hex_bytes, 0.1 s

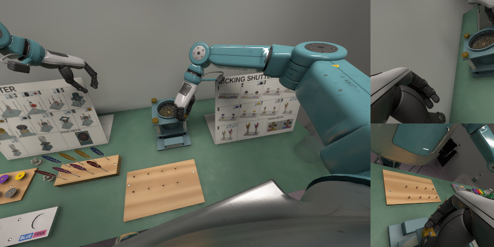R -1 383 330, 1 100 -1, -64 0 -77, 12, tips 13 30 124, 19 57 125, 4 58 125. L -358 283 385, 0 100 0, -57 0 -82, 19, tips 15 -30 125, 21 -64 126, 4 -64 125. Base. Head -19 53. Camera 537, 0 80 61, 100 0 0

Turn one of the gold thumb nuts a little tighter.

8077FF8008148098BCFFE800800800800800800800800800800800800800800800CBF800800800800800800800800800800800800800800
